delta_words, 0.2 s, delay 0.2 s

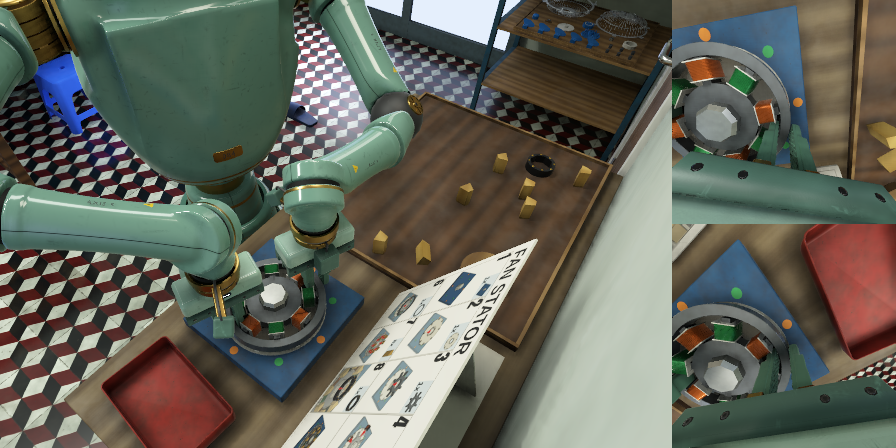R -154 623 344, 0 100 1, -86 0 -51, 16. L -25 621 421, 0 100 1, 86 0 51, 16. Base. Camera 1491, 1 75 66, 100 -1 0

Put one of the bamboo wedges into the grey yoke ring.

R left 1 near 1 tipaway 0 L away 2 B500500500
